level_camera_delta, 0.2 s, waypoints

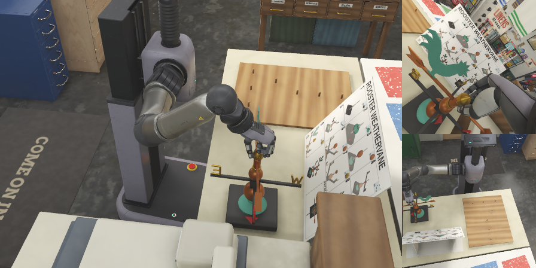R 139 776 774, 0 100 1, 100 0 -9, 12, tips 9 21 105, 14 53 105, 5 38 60, -8 35 52. Base. Camera 1799, -1 67 74, 100 1 0

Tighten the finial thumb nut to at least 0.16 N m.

R500499500500500500488t504500499i498501500m500500500r500500499 B500500500
